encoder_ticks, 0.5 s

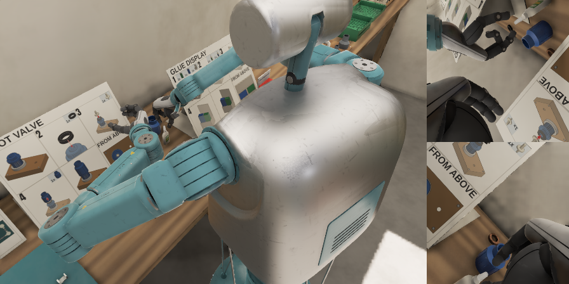R joints 98 2 -116 81 48 -48 82, 557 71 864, 6 3 -100, 92 38 7, 15, tips 15 26 124, 15 68 125, 6 44 74. L joints 42 57 -63 131 -26 -59 -1, 533 234 982, 86 49 -16, -49 87 0, 52, tips 15 -13 125, 21 -80 126, 4 -80 125. Torso joints 288. Base. Camera -250 429 1628, 57 -41 -71, -58 -81 0
3158,2072,727,2965,2593,1496,2985,15,15,26,124,15,68,125,6,44,74,2524,2694,1333,3542,1752,1372,2042,52,15,-13,125,21,-80,126,4,-80,125,288,0,0,2048

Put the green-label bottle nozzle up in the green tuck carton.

3124,2069,724,2940,2563,1514,2980,15,15,26,124,15,68,125,6,44,74,2523,2694,1333,3542,1751,1372,2042,52,14,-13,125,21,-80,126,4,-80,125,289,0,0,2048
